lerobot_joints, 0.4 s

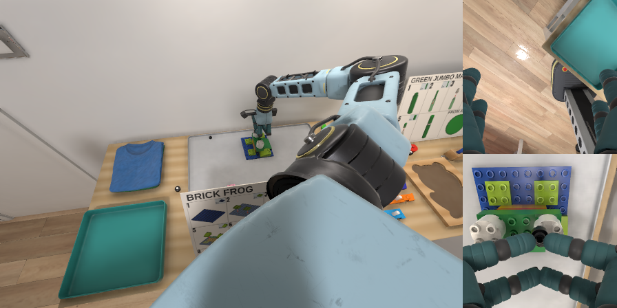R joints 21 88 -50 89 88 -62 39, 364 -537 84, -1 0 -100, 78 -62 -1, 5, tips 19 -11 108, 19 11 108, -19 6 108, -19 -6 108. L joints 78 64 -54 100 -91 115 -56, 456 340 370, 0 0 -100, 0 -100 0, 112, tips 19 66 131, 19 -66 131, -19 -66 131, -19 66 131. Torso joints 727. Base. Head -48 55. Camera 102 -54 676, 38 -43 -82, -74 -67 0
{"right_j1.pos": 20.8, "right_j2.pos": 88.0, "right_j3.pos": -49.6, "right_j4.pos": 88.8, "right_j5.pos": 88.5, "right_j6.pos": -61.6, "right_j7.pos": 38.7, "right_grip.pos": 5, "right_thumb_x.pos": 18.7, "right_thumb_y.pos": -10.8, "right_thumb_z.pos": 108.3, "right_index_x.pos": 18.6, "right_index_y.pos": 10.8, "right_index_z.pos": 108.3, "right_middle_x.pos": -18.6, "right_middle_y.pos": 5.6, "right_middle_z.pos": 108.3, "right_ring_x.pos": -18.6, "right_ring_y.pos": -5.6, "right_ring_z.pos": 108.2, "left_j1.pos": 77.9, "left_j2.pos": 64.3, "left_j3.pos": -54.3, "left_j4.pos": 100.4, "left_j5.pos": -90.9, "left_j6.pos": 115.2, "left_j7.pos": -55.7, "left_grip.pos": 100, "left_thumb_x.pos": 18.6, "left_thumb_y.pos": 66.1, "left_thumb_z.pos": 131.0, "left_index_x.pos": 18.6, "left_index_y.pos": -66.1, "left_index_z.pos": 131.0, "left_middle_x.pos": -18.6, "left_middle_y.pos": -66.1, "left_middle_z.pos": 131.0, "left_ring_x.pos": -18.6, "left_ring_y.pos": 66.1, "left_ring_z.pos": 131.0, "t1.pos": 727.0, "forward.pos": 0.0, "left.pos": 0.0, "turn_left.pos": 0.0, "pan.pos": -48.0, "tilt.pos": 54.9}

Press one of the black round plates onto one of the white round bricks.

{"right_j1.pos": 20.6, "right_j2.pos": 88.0, "right_j3.pos": -49.8, "right_j4.pos": 88.5, "right_j5.pos": 88.9, "right_j6.pos": -60.8, "right_j7.pos": 38.4, "right_grip.pos": 0, "right_thumb_x.pos": 18.7, "right_thumb_y.pos": -7.6, "right_thumb_z.pos": 106.0, "right_index_x.pos": 18.6, "right_index_y.pos": 3.9, "right_index_z.pos": 103.5, "right_middle_x.pos": -18.6, "right_middle_y.pos": 0.1, "right_middle_z.pos": 104.2, "right_ring_x.pos": -18.6, "right_ring_y.pos": 1.0, "right_ring_z.pos": 103.5, "left_j1.pos": 77.9, "left_j2.pos": 64.3, "left_j3.pos": -54.3, "left_j4.pos": 100.4, "left_j5.pos": -90.9, "left_j6.pos": 115.2, "left_j7.pos": -55.7, "left_grip.pos": 100, "left_thumb_x.pos": 18.6, "left_thumb_y.pos": 66.1, "left_thumb_z.pos": 131.0, "left_index_x.pos": 18.6, "left_index_y.pos": -66.1, "left_index_z.pos": 131.0, "left_middle_x.pos": -18.6, "left_middle_y.pos": -66.1, "left_middle_z.pos": 131.0, "left_ring_x.pos": -18.6, "left_ring_y.pos": 66.1, "left_ring_z.pos": 131.0, "t1.pos": 727.0, "forward.pos": 0.0, "left.pos": -0.1, "turn_left.pos": 0.0, "pan.pos": -47.9, "tilt.pos": 54.9}
